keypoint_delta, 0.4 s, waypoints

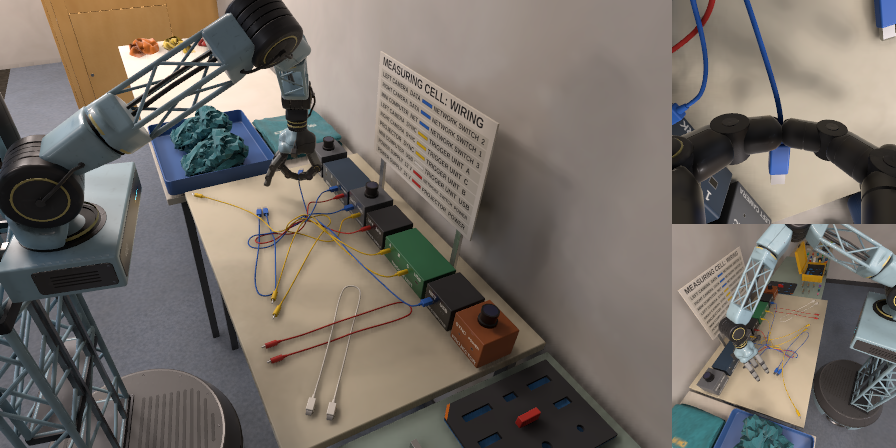R -114 825 1287, -2 100 -4, -100 -2 10, 0, tips 0 -13 158, 30 95 176, 0 7 160, -30 96 176. Base. Camera 909, 1 62 79, 100 -1 0

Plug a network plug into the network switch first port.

R506508543487499489496499510t500507497i500500500m500488493r500500500 B500500500
